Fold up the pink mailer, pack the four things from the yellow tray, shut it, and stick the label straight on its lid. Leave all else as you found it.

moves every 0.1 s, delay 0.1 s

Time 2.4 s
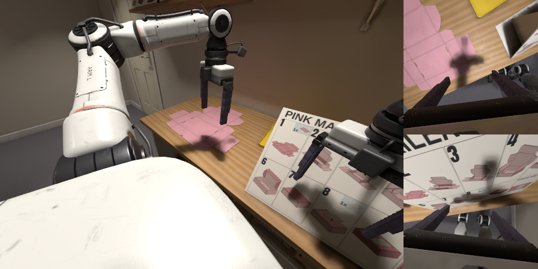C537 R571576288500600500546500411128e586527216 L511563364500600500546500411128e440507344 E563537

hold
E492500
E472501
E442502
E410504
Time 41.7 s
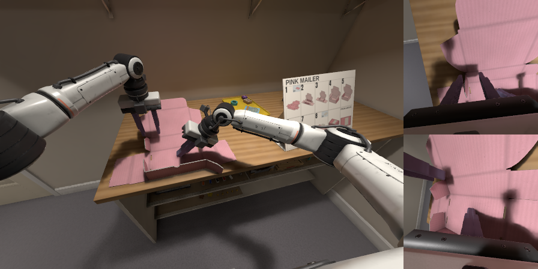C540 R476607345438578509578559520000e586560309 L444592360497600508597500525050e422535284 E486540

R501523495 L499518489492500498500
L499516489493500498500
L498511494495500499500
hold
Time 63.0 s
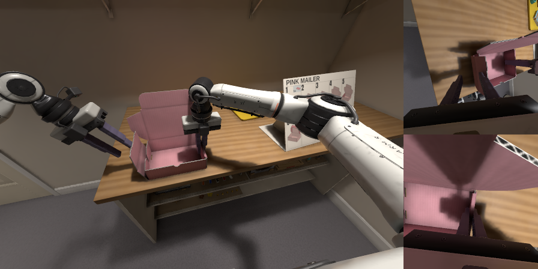C540 R500605347499600506597499523009e570543316 L438586332540590517588457521050e381546254 E486540

L527502506498501510500
L523508505498501509500
L519514504498500507500
L515517504498500506500
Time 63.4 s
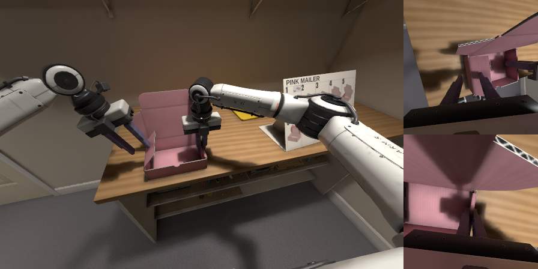C540 R500605347499600506597500524009e570543316 L448589334526595514593471522049e389543264 E486540

L511519503498500509500
L508519502497500512500
L505522501497500512500
L502524501497500512500
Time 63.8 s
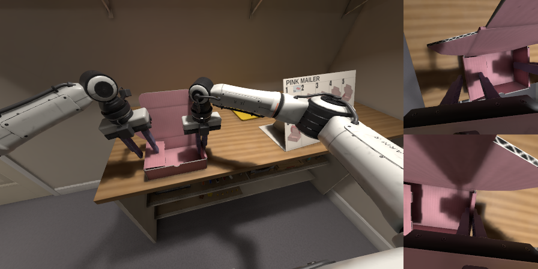C540 R500605347499600506597500524009e570543316 L452597335511599510596487523050e397543271 E486540

L498523500497500511500
L496519499498500509500
L496512499
L498505500499500501500
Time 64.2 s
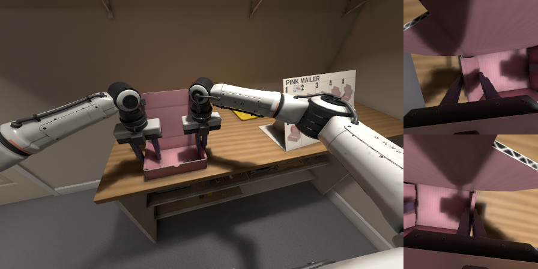C540 R500605347499600506597500524009e570543316 L451604335498600507597500523050e402544274 E486540

hold
hold
R500500500
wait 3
R500500500500500500511 L498501500500500500460
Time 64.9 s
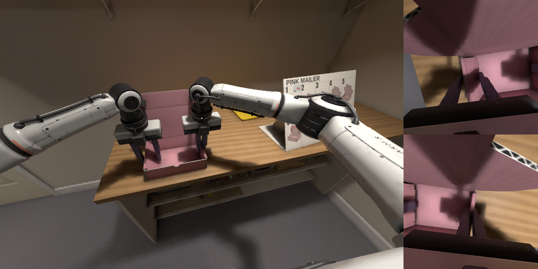C540 R500605347499600506597500523009e570543315 L451604335498600507597500523050e402544274 E486540

L496501499499500500460
L495501499499500500460
R500498500 L496501499499500500461
R500484497
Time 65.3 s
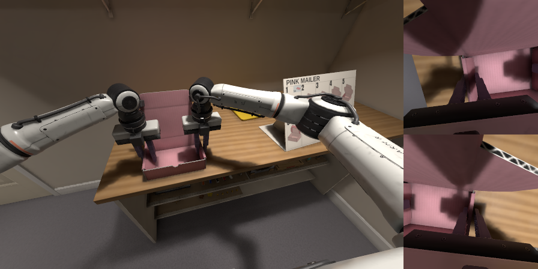C540 R500605347499600506597500523020e570542315 L449604335499600505597500523016e401544274 E486540

R500470493
R498464490503500501500 L500502499
R494465488506500502500
R488477487511501504500
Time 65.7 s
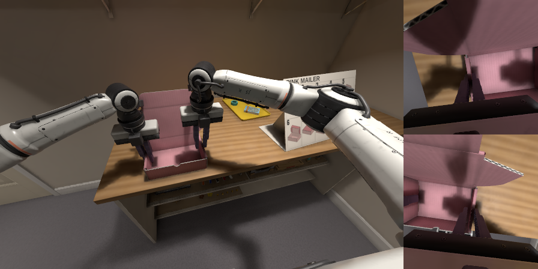C540 R499590342497599511597501523020e572536315 L449604334499600505597500523009e401544273 E486540

R483491486516501506500 L501502500500500501497
R481498487517501506500
R481499487517501506500
R481499487517500506500
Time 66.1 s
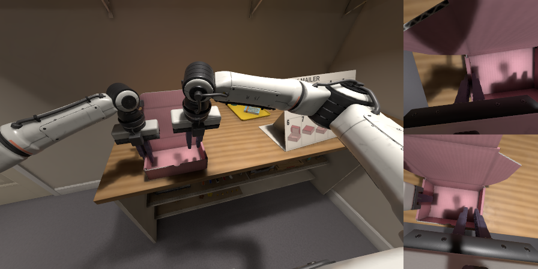C540 R491588336489592536597503522020e573535315 L449604334498600505597500523009e402544274 E486540

R482498487517500507500
R481498487517501507500
R478498487517501507500
R474498486517501507500
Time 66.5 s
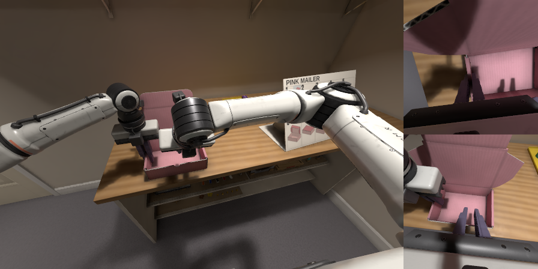C540 R482587331480578560597508523020e566535316 L449604334498600505597500523009e402544274 E486540

R470498486516502508500
R460500486514502510500e453495498
R453503488511501511500e448485493
R459510494507500509500e459493492
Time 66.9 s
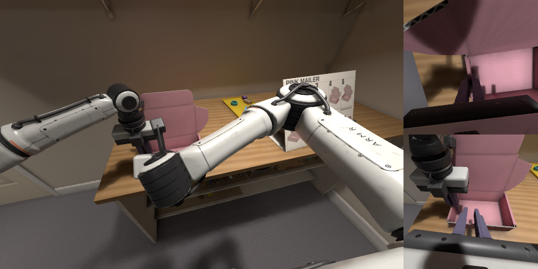C540 R465588325472559575596517523020e545534315 L449605334498600505597500523009e402545274 E486540

R472516501503500505500
R486518503
R495519501e493503498
R499521500e494497498
